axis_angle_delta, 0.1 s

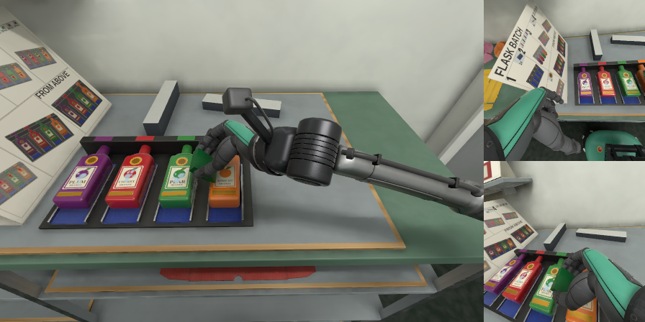R 457 65 99, 2 74 -68, 100 0 3, 44, tips 16 17 124, 21 76 126, 4 76 125, -13 76 121, -28 73 110. L 307 386 213, -15 -47 -87, -88 -35 33, 59, tips 15 3 125, 15 -96 126, 6 -44 74, -10 -40 66, -21 -39 59. Base. Head -1 35. Camera 158 -1 393, 71 -2 -71, -2 -100 0

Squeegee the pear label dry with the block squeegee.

right position: 0.4 -1.5 0.1; gripper: 2.9; thumb: 0.1 3.0 -0.8; index: -0.1 -1.7 -0.3; middle: 0.0 -0.9 -0.2; ring: 0.1 -0.5 0.0; little: 0.0 0.0 0.0
left position: 0.0 0.0 0.0; gripper: 5.9; thumb: 0.0 0.0 0.0; index: 0.0 -0.1 0.0; middle: 0.0 0.0 0.0; ring: 0.0 0.0 0.0; little: 0.0 0.0 0.0
base: 0.0 0.0 0.0
